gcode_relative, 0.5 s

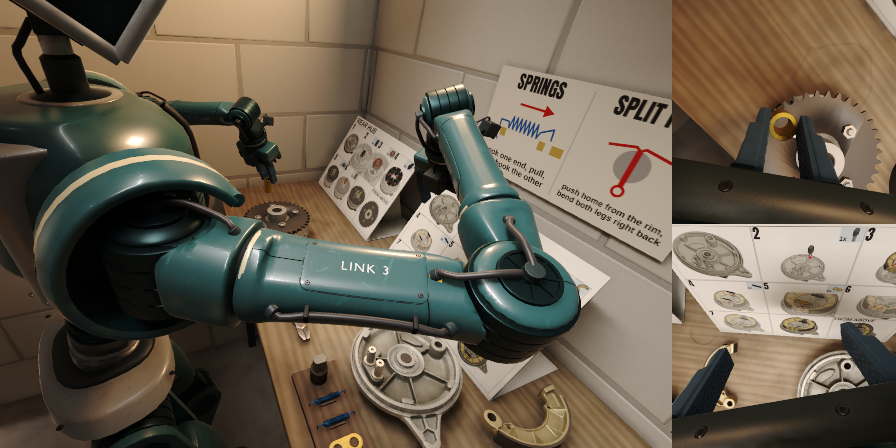R 536 -229 1155, 42 0 -91, 0 -100 0, 102. L 433 288 1033, 34 12 -93, 33 -94 0, 25. Base. Camera 11 -512 1454, 55 64 -54, 78 -62 7

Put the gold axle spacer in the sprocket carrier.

T2 G91 G1 X-16.4 Y-68.6 Z-11.6 A0.0 B-0.4 C-4.0 S12.8
